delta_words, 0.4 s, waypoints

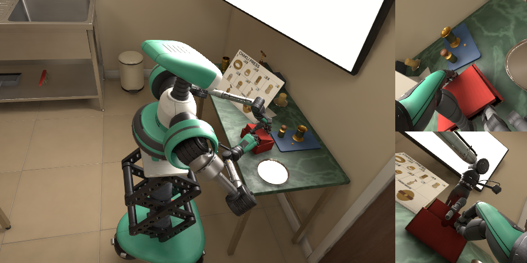R 405 1077 1102, 64 53 56, 40 -85 35, 0, tips 15 44 124, 24 49 125, 6 49 124, -10 43 56, -22 42 51. L 444 1090 1166, -22 97 -9, -88 -24 -40, 96, tips 16 19 119, 21 -112 120, 4 -113 121, -13 -111 119, -28 -106 101. Base. Camera 1920, 7 68 73, 100 -10 0

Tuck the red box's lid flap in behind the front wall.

R left 2 down 3 near 1 tipaway 0t502515494i497493497m500495497r500500500l500500500 L down 9 away 1 tipaway 1 tipright 3t499499500i500503501m500500500r500502501l500500500 B500500500
